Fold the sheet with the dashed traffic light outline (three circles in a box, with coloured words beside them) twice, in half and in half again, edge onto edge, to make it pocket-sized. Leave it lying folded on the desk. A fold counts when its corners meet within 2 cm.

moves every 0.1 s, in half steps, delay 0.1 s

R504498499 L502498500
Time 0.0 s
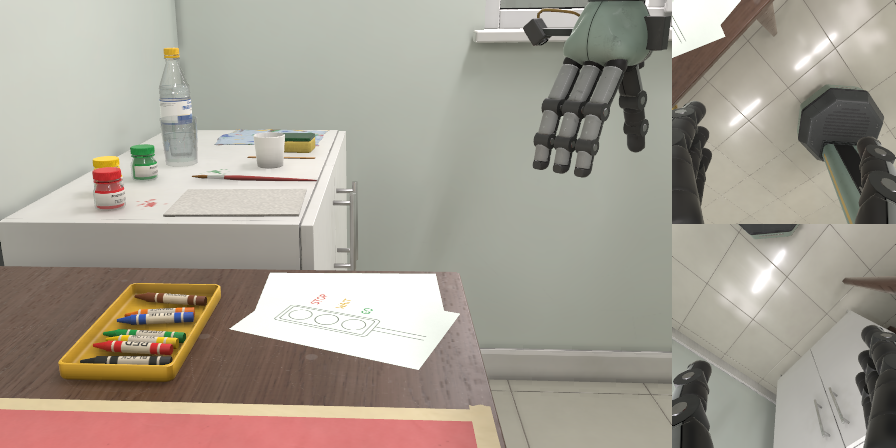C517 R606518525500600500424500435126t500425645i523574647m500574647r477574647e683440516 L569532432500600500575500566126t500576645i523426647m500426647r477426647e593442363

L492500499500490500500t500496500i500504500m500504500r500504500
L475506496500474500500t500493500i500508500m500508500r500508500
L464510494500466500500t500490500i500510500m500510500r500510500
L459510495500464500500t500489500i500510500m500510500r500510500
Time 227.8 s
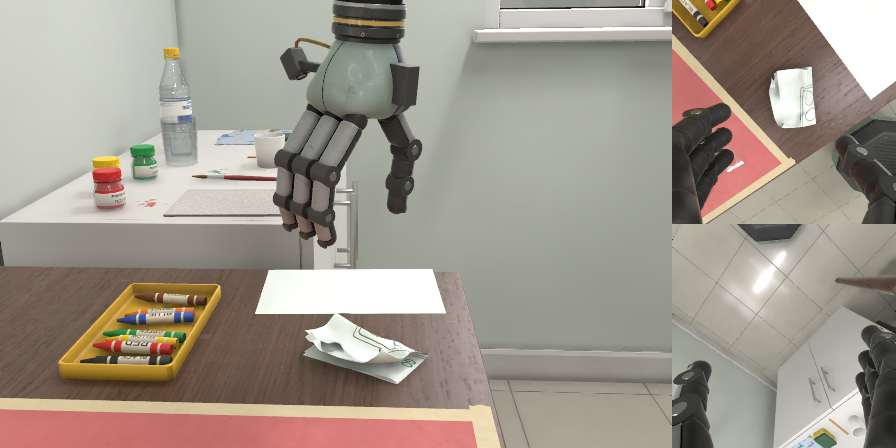C517 R606478524500600500424500435126t500425645i523574647m500574647r477574647e683400517 L504539400492600506573501569091t500555645i523447647m500446647r477447647e573454363

done
